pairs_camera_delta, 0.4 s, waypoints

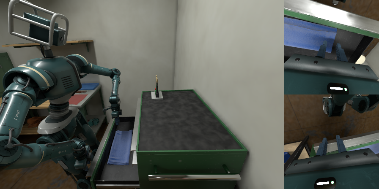R -318 414 752, -1 80 60, -8 -60 79, 29. L -200 230 1066, 6 91 41, 3 -41 91, 30. Base. Camera 1415, -5 -91 -40

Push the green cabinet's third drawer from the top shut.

R: position x=+70 y=+6 z=+1 rotation rx=+0.2 ry=+6.2 rz=-8.9 grip=+1 | L: position x=+0 y=+0 z=+0 | base forward=+0 left=+0 turn_left=+0.0
